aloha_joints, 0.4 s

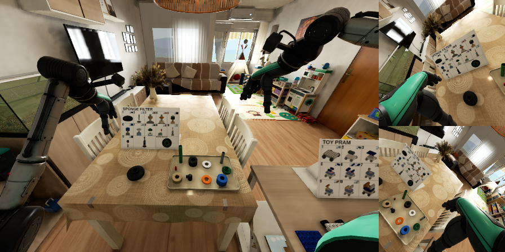R joints 8 111 17 112 101 -69 29, 443 -350 476, 0 0 -100, 100 0 0, 96, tips 15 -12 123, 21 106 124, 4 106 125, -13 107 122, -28 104 102. L joints 61 13 -22 92 20 -107 23, 586 146 387, 0 0 -100, -100 0 0, 96, tips 15 12 123, 21 -106 124, 4 -106 125, -13 -107 122, -28 -104 102. Torso joints 315. Base. Head -16 29. Camera 112 -23 633, 81 -24 -53, -27 -96 2
[1.062, 0.224, -0.378, 1.614, 0.345, -1.865, 0.397, 1.00, 0.015, 0.012, 0.123, 0.021, -0.106, 0.124, 0.004, -0.106, 0.125, -0.013, -0.107, 0.122, -0.028, -0.104, 0.102, 0.144, 1.932, 0.305, 1.962, 1.757, -1.199, 0.508, 1.00, 0.015, -0.012, 0.123, 0.021, 0.106, 0.124, 0.004, 0.106, 0.125, -0.013, 0.107, 0.122, -0.028, 0.104, 0.102, 0.315, 0.000, 0.000, 0.000, -0.278, 0.505]

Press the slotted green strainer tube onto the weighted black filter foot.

[1.064, 0.223, -0.379, 1.612, 0.344, -1.866, 0.397, 1.00, 0.015, 0.012, 0.123, 0.021, -0.106, 0.124, 0.004, -0.106, 0.125, -0.013, -0.107, 0.122, -0.028, -0.104, 0.102, 0.144, 1.931, 0.306, 1.960, 1.758, -1.200, 0.507, 1.00, 0.015, -0.012, 0.123, 0.021, 0.106, 0.124, 0.004, 0.106, 0.125, -0.013, 0.107, 0.122, -0.028, 0.104, 0.102, 0.315, 0.041, -0.015, -0.208, -0.278, 0.505]
